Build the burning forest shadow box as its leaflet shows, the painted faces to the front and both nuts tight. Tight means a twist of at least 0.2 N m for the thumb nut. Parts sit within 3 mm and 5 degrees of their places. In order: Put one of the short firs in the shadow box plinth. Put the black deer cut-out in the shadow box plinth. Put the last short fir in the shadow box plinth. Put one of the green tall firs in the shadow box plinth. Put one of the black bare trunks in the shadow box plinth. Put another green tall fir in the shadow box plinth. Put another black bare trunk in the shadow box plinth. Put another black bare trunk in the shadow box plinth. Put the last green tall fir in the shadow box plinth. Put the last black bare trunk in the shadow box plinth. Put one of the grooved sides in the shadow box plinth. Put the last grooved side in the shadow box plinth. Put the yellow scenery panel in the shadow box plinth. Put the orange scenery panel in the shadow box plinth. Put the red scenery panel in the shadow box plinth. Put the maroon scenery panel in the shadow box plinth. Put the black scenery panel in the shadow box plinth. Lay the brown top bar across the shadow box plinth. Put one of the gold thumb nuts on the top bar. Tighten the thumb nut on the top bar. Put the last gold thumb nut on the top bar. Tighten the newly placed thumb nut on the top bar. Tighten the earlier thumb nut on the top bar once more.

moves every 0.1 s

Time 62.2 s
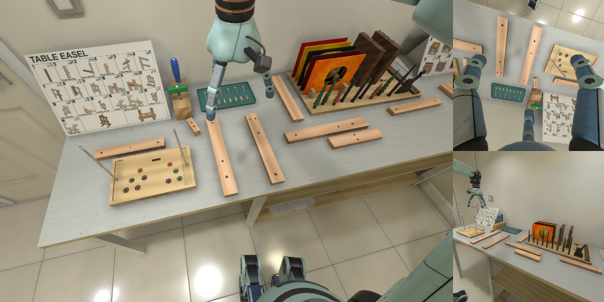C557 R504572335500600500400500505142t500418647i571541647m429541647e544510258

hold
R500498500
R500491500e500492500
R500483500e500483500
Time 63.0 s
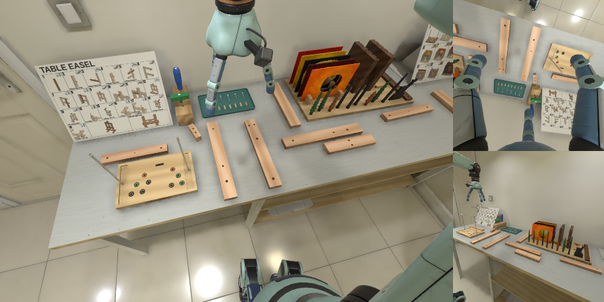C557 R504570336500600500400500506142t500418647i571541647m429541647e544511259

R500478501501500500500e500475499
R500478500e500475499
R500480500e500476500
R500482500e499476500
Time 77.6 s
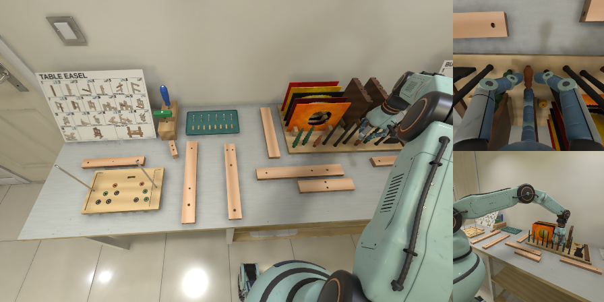C557 R647664375500600500411500546023t500481647i517510647m483510647e601569308

Rt500501500i499499500m501499500
hold
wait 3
Rt500505500i495497500m505498500
hold
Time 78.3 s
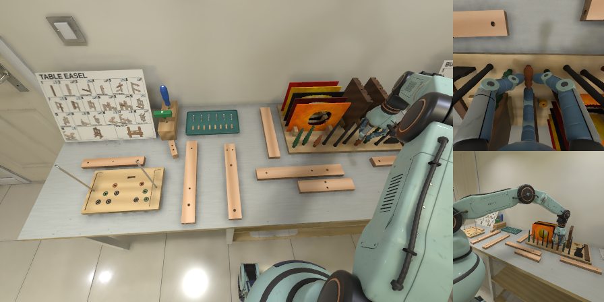C557 R647664375500600500411500546017t500484647i514508647m486508647e601570308

Rt500505500i495497500m505497500
Rt500501500i499500500m505497500
Rm505497499
Rm505497499
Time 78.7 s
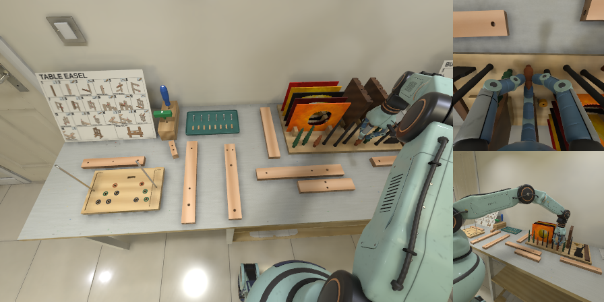C557 R647664375500600500411500546012t500485647i513508648m490506647e601570308

Rt500507497i490494495m507496496
Rt500513494i484490491m511494493
Rt500514493i483489490m512493492
hold
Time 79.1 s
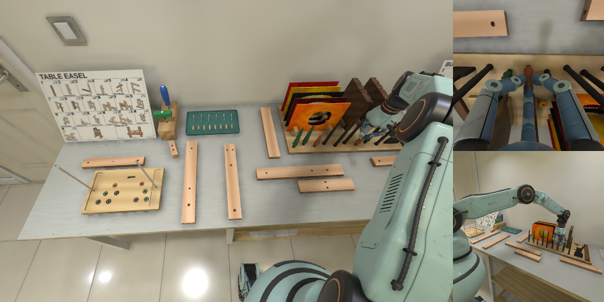C557 R647664375500600500411500546008t500487647i511507647m492504646e601570308

hold
Rt500512494
Ri485489490
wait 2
R500499500
R500497500
R501495500t500513494i485487490m512493492
R501493500
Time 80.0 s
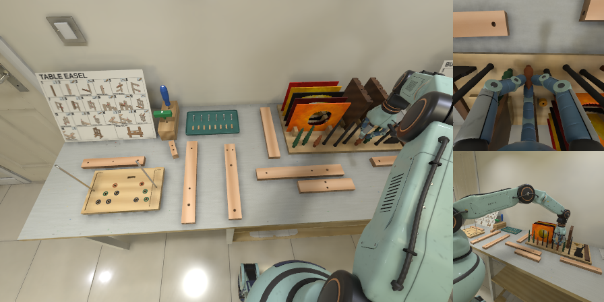C557 R647663375500600500411500546008t500487647i511507647m492504646e601570308

R501492500t500514493i484487489m513493491
R500491500i484487489
R500491500
R500491500t500515492i483486488
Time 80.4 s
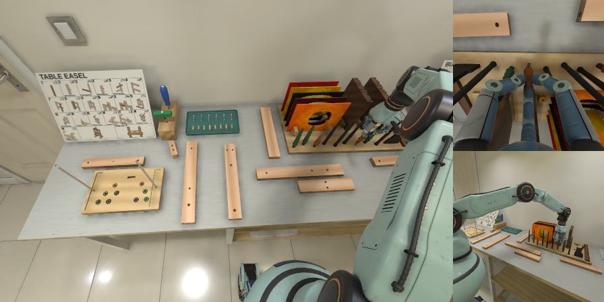C557 R647659375500600500411500546008t500487647i511507647m493504646e601568307

R500491500m513492491
R500491500m514492491
R500493500t501516491i482485487
R500495500
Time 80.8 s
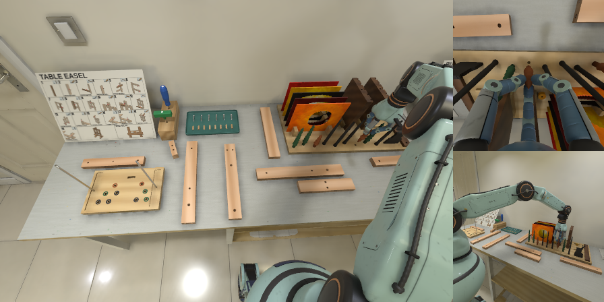C557 R647656375500600500411500546007t500487647i511507647m493504646e600566307

R500497500t501516491m515492490
Rt501516491i481484486m515491490
Rt501517491
R499500501t501517491
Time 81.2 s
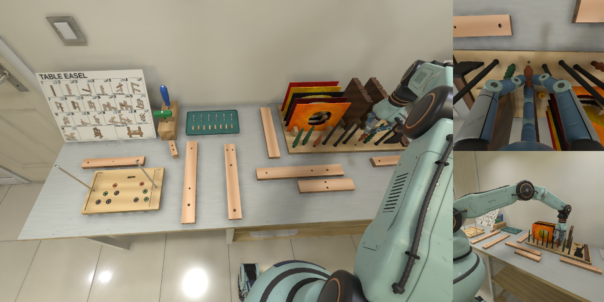C557 R647655375500600500411500546007t500487646i511507647m493504646e600565307

hold
R500500500
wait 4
Rt501517491i481483486
R500498499
R499495495
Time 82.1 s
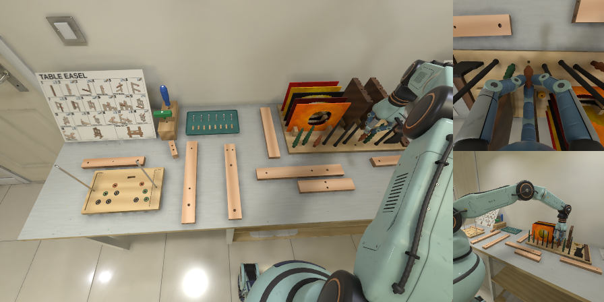C557 R647654375500600500411500546007t500487647i512507647m493504646e600565307

R498491489
R497487482
R493485477
R482486473500501500500
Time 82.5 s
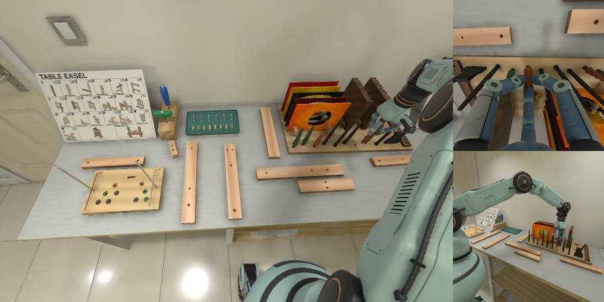C557 R645649368500600500411500546007t500487647i512507647m493504646e598554302

R471489472500502500500t501517490i481483485m514492491
R463492472500502500500
R460493471499502500500
R460494471499502500500
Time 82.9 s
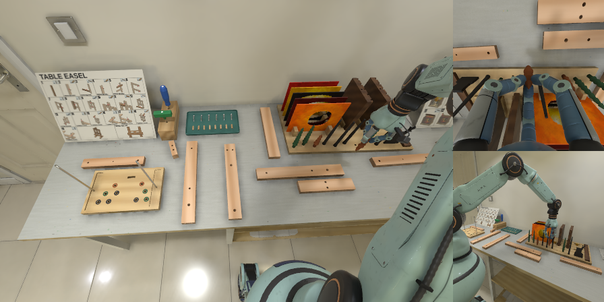C557 R630646356501600501413500549007t500487646i512507647m493504646e588537294

R461494470499502501500
R459493468499502501500t501517491m513492492
R459493468500502500500
R459494471500502500500t501517491
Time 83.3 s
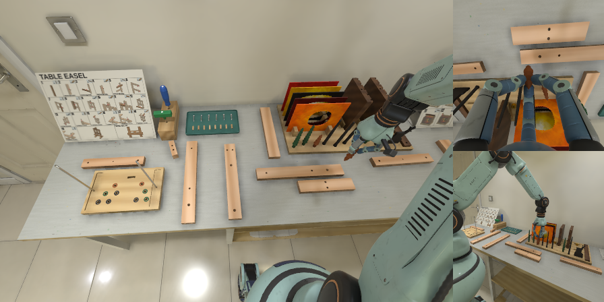C557 R613643342501600501414500551007t500487646i512507647m493504646e578524285

R458496473499503501500t501517491
R458496478499503501500t501517491
R458497482499504501500t501517491i481482485
R455498484499505501500t501517490
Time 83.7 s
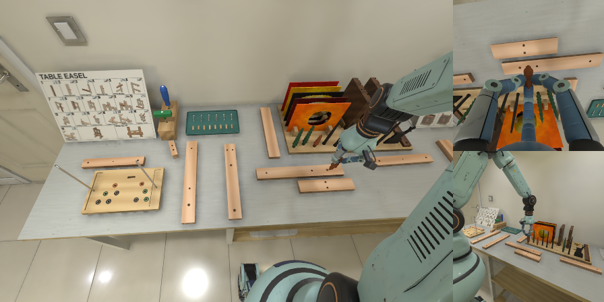C557 R597641333501600501416500555007t500487646i512507647m493504646e568516276

R453499486499505501500t501517490m512492492
R452499489500505501500t501517490
R451500489500505501500t501517491
R452501489500505501500t501517491
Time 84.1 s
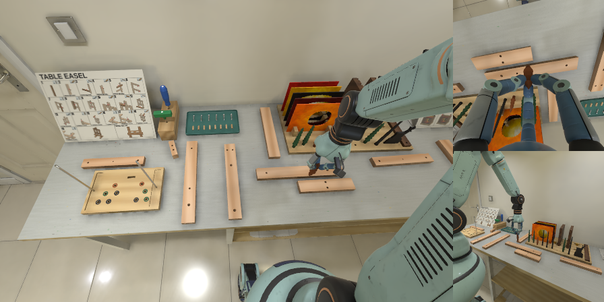C557 R573641327501600501422500562007t500487646i512506647m493504646e559512271

R453502488499506501500t502517491m512493493
R451501488499506501500t502518491
R451499488500505501500t502518491
R452500489500505501500t502518490
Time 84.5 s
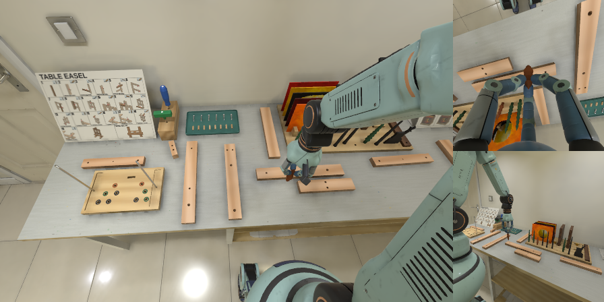C557 R552641321501600501427500568007t500487647i512506647m493504646e553510266

R452501489500506501500t502518490m511493493
R452500490500506501500t502518490
R450500489500505501500t502518490
R451500489500505501500t502518490
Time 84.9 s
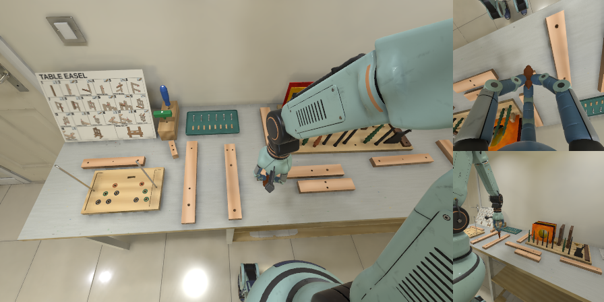C557 R534641317501600501432500574007t500487647i512506647m493504646e547510265

R449500489499506501500t502518490
R449500488499506501500t502518490
R450501487500505501500t502518490
R449501487500505501500t502518490
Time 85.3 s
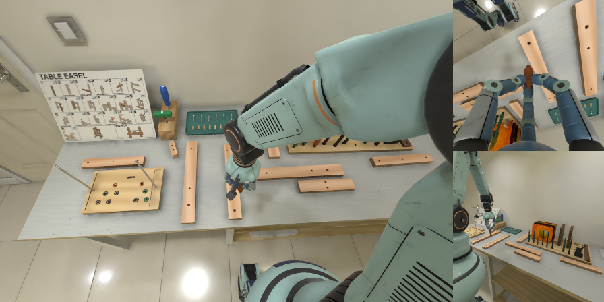C557 R510641311501600501440500580007t500487647i512506647m493504646e539511265

R450501488500505501500t502518490
R449501489500506501500t502518490m510493494
R450500490499506502500t502518490
R450501491499505502500t502518490
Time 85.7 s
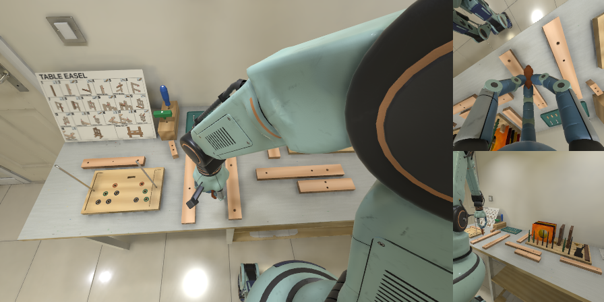C557 R491642307502600501446500584007t500487647i512506647m492504646e530514267

R451501492500505501500t502518490
R451501493500505501500t502518490
R451501493499505501500t502518490m510494494
R451501494499505501500t502518490
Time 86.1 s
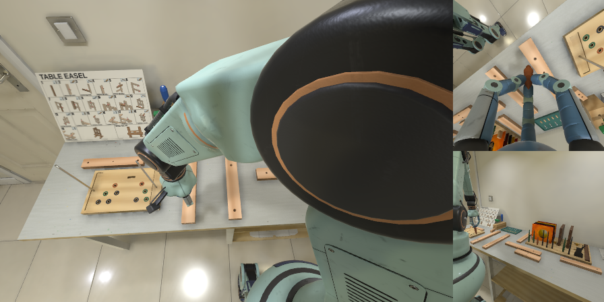C557 R470642303501600500452500588007t500487647i512506647m492504646e518518268

R451502496499505501500t502518490
R452504498499504502500t502518490
R451505500500504502500t502518490
R450505502500504502500t502518490
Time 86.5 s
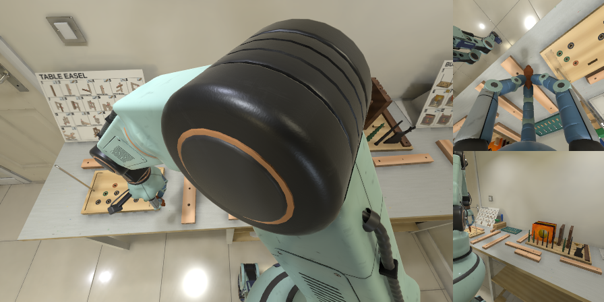C557 R445643302500600499459501591007t500487647i512506647m492504646e505526270

R450505503499504502500t502518490
R450505503499504502500t502518490
R452505503499505501500t502518490
R456506505500505501500t502518490
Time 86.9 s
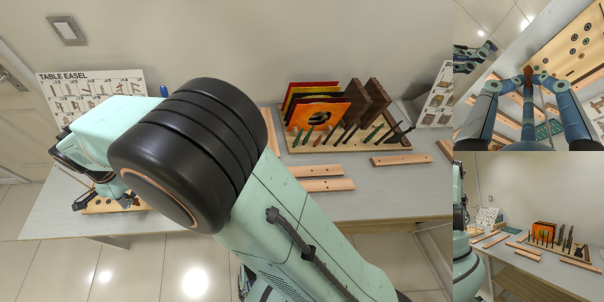C557 R426645303498600498465501594007t500487647i512506647m492504646e492538272

R466508511500504502500t502518490
R478510519t502518490
R491511528500501501500t502518490i480483484
R502512534t502518490
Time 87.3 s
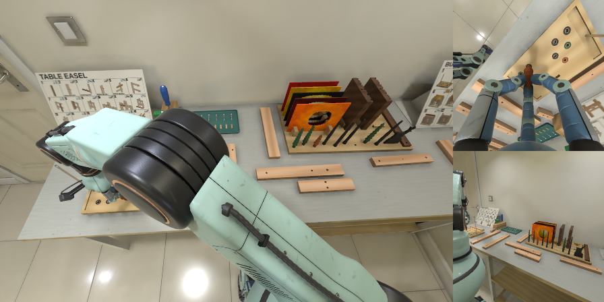C557 R413649311498600497469502595007t500487647i512506647m492504646e485550276

R508513537t502518490
R509512532t502518490
R507510526t502518490
R505507519t502518490
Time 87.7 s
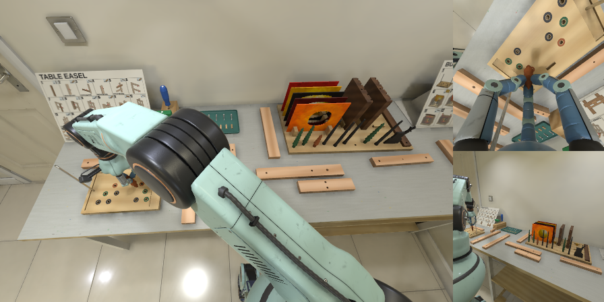C557 R416654324497600497470502595007t500487647i512506647m492504646e485557284

R504504511t502518490
R502502505t502518490
Rt502518490
Rt502518490
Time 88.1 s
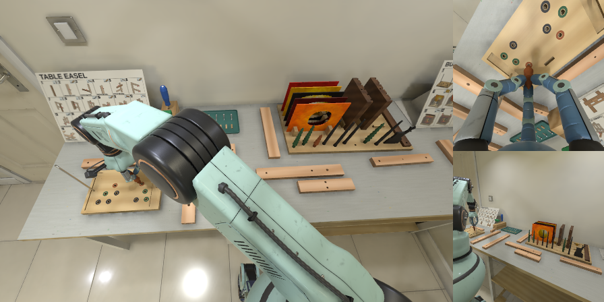C557 R418656328497600498470501595007t500487647i512506647m492504646e486558285

Rt502518490
Rt502518490
Rt502518490
Rt502518490
Rt502518490
Rt502518490
Rt502518490
R500502501t502518490
R499503502t502518490
R499503502t502518490
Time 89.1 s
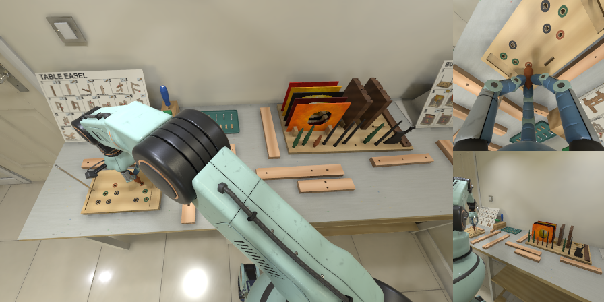C557 R418656328497600498470501595007t500487647i512506647m492504646e486559285

R500503501t502518490m509495495
R500504500t502518490
R499504500t502518490
R499504500t502518490
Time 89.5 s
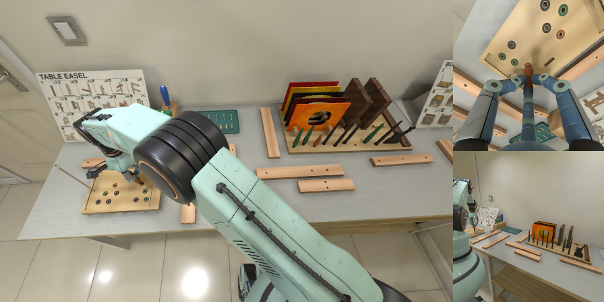C557 R417658329497600498470501595007t500487647i512506647m492504646e485560286

R500503500t502518490
R500503500t502518490i481482485
R500503500t502518490
R500504500t502518490
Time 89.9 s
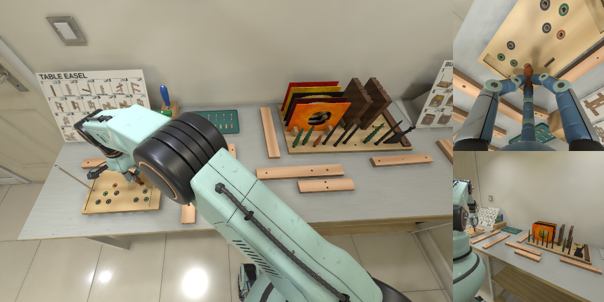C557 R417659329497600498470501595007t500487646i512506647m492504646e485560286

R500505500t502518490
R500500500t502517490
Rt502517490
Rt502517490
Rt502517490
Rt502517490i480482484
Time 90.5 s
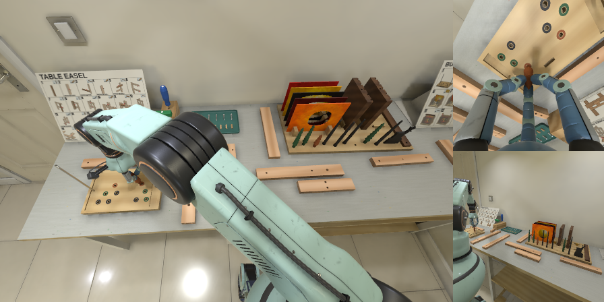C557 R417659329497600498470501595007t500487646i512506647m492504646e485560286

Rt502517490
Rt502517490
Rt502517490
Rt502517490
Rt502517490
Rt502517490
Rt502517490
R500499500t502517490
Rt502517490
R501499499t502517490
R501499499501500499500t502517490
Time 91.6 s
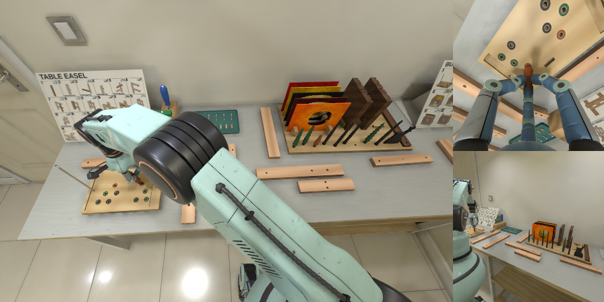C557 R417659328497600498470501595007t500487646i512506647m492504646e485560286

Rt502517490
Rt502517490
R501502500t502517491
Rt502517491
